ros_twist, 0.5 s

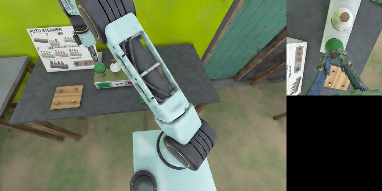R 538 368 1028, 0 0 -100, -85 -53 0, 20. Base. Head -5 60. Camera -14 130 1530, 49 -4 -87, -8 -100 0

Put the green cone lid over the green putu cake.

twist: {linear: {x: 0.000, y: 0.000, z: -0.009}, angular: {x: 0.00, y: 0.00, z: 0.00}}
gripper: {position: 0.014}
cmd_vel: {linear: {x: 0.000, y: 0.000}, angular: {z: 0.000}}
head: {pan: 0.00, tilt: 0.00}
